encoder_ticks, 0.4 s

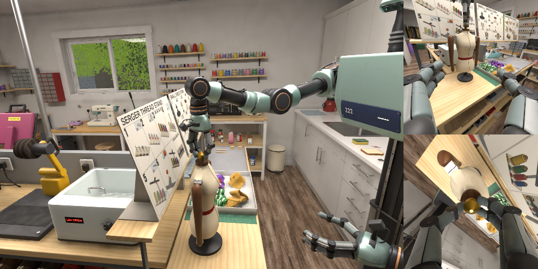R joints 71 -15 37 -5 -110 64, 669 -84 396, -3 0 -100, 63 -78 -1, 22, tips 0 -20 145, 12 19 146, -12 18 146. L joints -33 32 109 137 -43 -25, 393 192 272, 64 -77 0, -77 -64 0, 99, tips 0 59 146, 12 -58 147, -12 -58 147. Torso joints 945. Base. Camera 742 640 692, -10 -95 -29, -99 12 -4
2852,1877,2471,1990,796,2774,22,0,-20,145,12,19,146,-12,18,146,1676,2416,3283,3603,1560,1763,99,0,59,146,12,-58,147,-12,-58,147,945,0,0,2048

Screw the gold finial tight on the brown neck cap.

2850,1876,2473,1985,796,3314,7,0,-12,143,12,14,145,-12,15,145,1676,2416,3283,3602,1560,1763,99,0,58,146,12,-57,147,-12,-57,146,945,0,0,2048
